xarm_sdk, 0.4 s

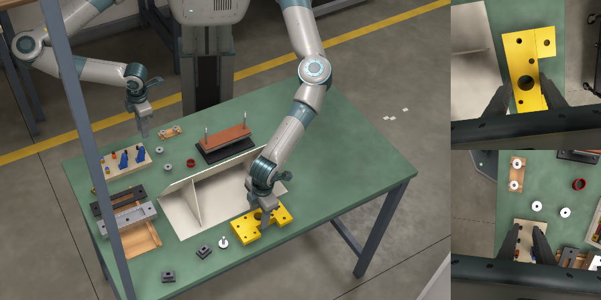R 386 -262 119, -1 0 -100, 92 39 -1, 29. L 725 112 27, 0 1 -100, 91 41 0, 56. Base. Camera 1651 -117 1506, -64 8 -77, 10 100 2
right.set_servo_cartesian([386.3, -261.8, 118.6, -179.7, -0.1, 113.1])
right.set_gripper_position(196)
left.set_servo_cartesian([725.3, 112.4, 27.0, 179.9, -0.4, 114.3])
left.set_gripper_position(371)
base.move(0.0, 0.0, 0.0)

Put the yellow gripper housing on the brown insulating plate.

right.set_servo_cartesian([386.3, -293.8, 64.4, -179.7, 0.3, 113.1])
left.set_servo_cartesian([725.3, 112.0, 27.9, 180.0, -0.4, 114.3])
left.set_gripper_position(302)
base.move(0.0, -0.1, 0.0)
